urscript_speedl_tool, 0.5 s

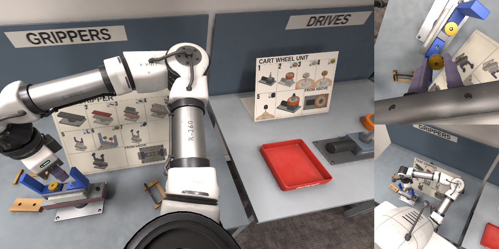R -341 421 210, 0 100 0, -82 0 57, 24. Base. Camera 624, 0 74 68, 100 0 0

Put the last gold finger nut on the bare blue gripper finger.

speedl(in_tool([0.002, 0.001, 0.067, 0.00, 0.00, 0.00]), a=5)
rq_move(254)
set_base([0.000, 0.000, 0.000])
